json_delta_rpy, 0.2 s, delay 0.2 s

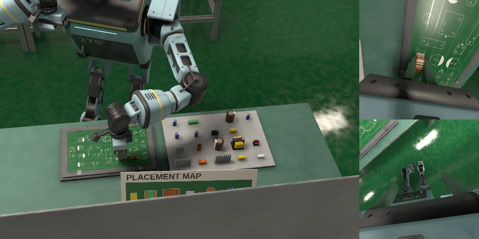R 270 -129 1149, 0 0 -100, 0 -100 0, 110. L 571 205 917, 0 0 -100, -94 -35 0, 17. Base. Camera 1500 529 2267, -64 -8 -76, -19 98 6

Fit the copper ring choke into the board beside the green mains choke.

{"left": {"position": {"x": 0.1, "y": -0.2, "z": -1.7}, "grip": 0.00}}
